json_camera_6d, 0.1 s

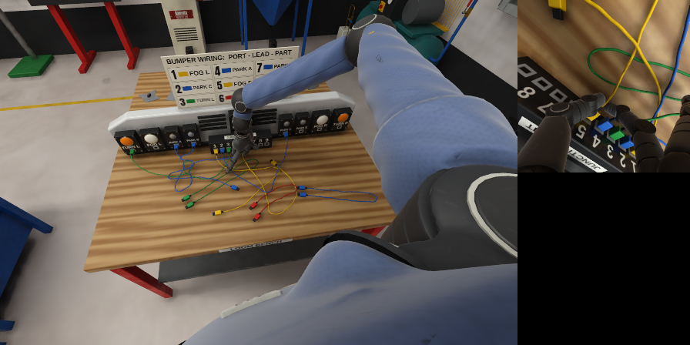R -75 -92 1142, -4 41 91, -66 67 -33, 55, tips 0 -9 177, 15 126 155, -15 11 178. Base. Head -30 53. Camera 1752, 0 -60 -80
{"arm": {"position": [-0.075, -0.092, 1.142], "rotation": [0.750, 0.613, -0.247, -0.660, 0.673, -0.334], "gripper": 0.055, "thumb": [0.000, -0.009, 0.177], "index": [0.015, 0.126, 0.155], "middle": [-0.015, 0.011, 0.178]}, "base": [0.000, 0.000, 0.000], "head": [-0.532, 0.918]}

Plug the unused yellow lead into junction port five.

{"arm": {"position": [-0.075, -0.092, 1.142], "rotation": [0.751, 0.613, -0.247, -0.660, 0.673, -0.334], "gripper": 0.058, "thumb": [0.000, -0.012, 0.177], "index": [0.015, 0.126, 0.155], "middle": [-0.015, 0.011, 0.178]}, "base": [0.000, 0.000, 0.000], "head": [-0.531, 0.918]}
